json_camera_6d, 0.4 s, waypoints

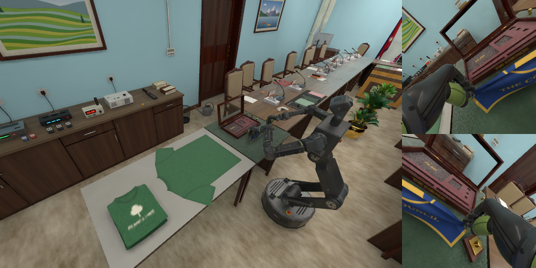R 749 -116 1876, -17 67 72, -64 -63 44, 0, tips 14 42 125, 23 52 126, 6 49 126, -13 47 122, -28 49 109. L 508 1 1703, -21 63 75, 63 67 -38, 0, tips 14 -35 123, 21 -47 124, 5 -44 124, -13 -47 122, -28 -49 109. Base. Camera 1147, 4 -78 -62
{"right": {"position": [0.749, -0.116, 1.876], "rotation": [-0.749, 0.388, -0.538, -0.641, -0.630, 0.438], "gripper": 0.000, "thumb": [0.014, 0.042, 0.125], "index": [0.023, 0.052, 0.126], "middle": [0.006, 0.049, 0.126], "ring": [-0.013, 0.047, 0.122], "little": [-0.028, 0.049, 0.109]}, "left": {"position": [0.508, 0.001, 1.703], "rotation": [0.747, -0.393, 0.537, 0.631, 0.675, -0.384], "gripper": 0.000, "thumb": [0.014, -0.035, 0.123], "index": [0.021, -0.047, 0.124], "middle": [0.005, -0.044, 0.124], "ring": [-0.013, -0.047, 0.122], "little": [-0.028, -0.049, 0.109]}, "base": [0.000, 0.000, 0.000]}

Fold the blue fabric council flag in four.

{"right": {"position": [0.769, -0.089, 1.870], "rotation": [-0.748, 0.387, -0.539, -0.640, -0.635, 0.433], "gripper": 0.000, "thumb": [0.019, 0.078, 0.106], "index": [0.018, 0.029, 0.115], "middle": [0.005, 0.039, 0.120], "ring": [-0.013, 0.048, 0.122], "little": [-0.028, 0.049, 0.109]}, "left": {"position": [0.524, 0.029, 1.701], "rotation": [0.743, -0.395, 0.540, 0.631, 0.681, -0.372], "gripper": 0.000, "thumb": [0.019, -0.065, 0.109], "index": [0.019, -0.028, 0.115], "middle": [0.005, -0.037, 0.120], "ring": [-0.013, -0.047, 0.122], "little": [-0.028, -0.049, 0.109]}, "base": [0.000, 0.000, 0.000]}
